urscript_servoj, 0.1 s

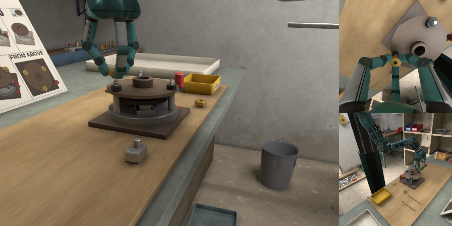R joints -43 20 90 -6 -70 -170, 439 317 131, 0 1 -100, -84 -55 0, 22, tips 0 -19 152, 16 9 152, -18 10 152. Torso joints 842. Base. Camera 21 681 237, 58 -74 -34, -78 -62 2
servoj([-0.7465, 0.3479, 1.5629, -0.1127, -1.2182, -2.9701])
rq_move(217)
set_thumb([0.000, -0.019, 0.152])
set_index([0.016, 0.009, 0.152])
set_middle([-0.018, 0.010, 0.152])
set_torso([0.842])
set_base([0.000, 0.000, 0.0000])

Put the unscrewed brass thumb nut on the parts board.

servoj([-0.7896, 0.3605, 1.5860, -0.1605, -1.2701, -2.9102])
rq_move(242)
set_thumb([0.000, -0.009, 0.148])
set_index([0.003, 0.001, 0.145])
set_middle([-0.004, 0.000, 0.145])
